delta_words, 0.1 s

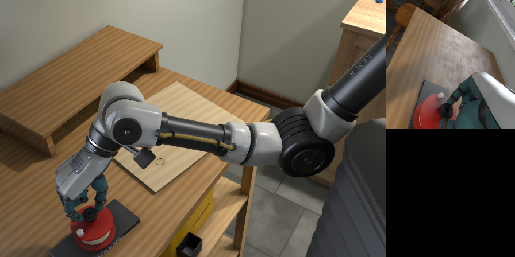R -192 641 460, 0 100 0, -81 0 -58, 12, tips 13 28 125, 15 66 126, 7 45 69, -9 41 62, -21 39 57. Camera 1548, 0 68 73, 100 -1 0

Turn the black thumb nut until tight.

R near 1 open 6t499496499i502504500m500500499r500500500l500500500
